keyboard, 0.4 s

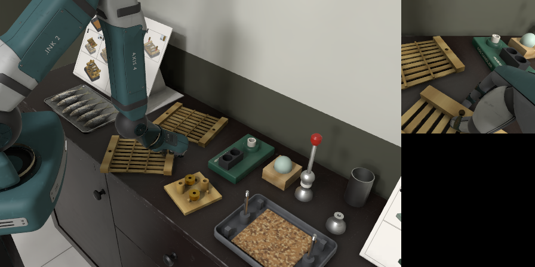R -78 730 883, -16 88 45, 99 13 9, 9, tips 18 28 125, 16 61 125, 7 45 63. Base. Camera 1597, 0 60 80, 100 -1 0

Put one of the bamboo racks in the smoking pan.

> d6 w3 k3 q3 x9 index 0 -1 -1
